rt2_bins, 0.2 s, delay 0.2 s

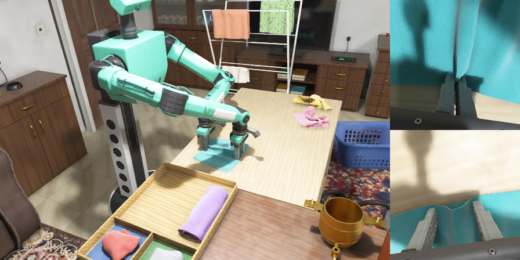R 629 -23 795, 0 -1 -100, -4 -100 1, 50. L 450 -15 794, 0 0 -100, -4 -100 0, 4. Base. Camera 1060 -1191 1668, -43 75 -51, 88 46 -7

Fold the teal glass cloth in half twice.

0 128 128 129 129 128 128 111 128 128 128 128 128 128 253 128 128 128
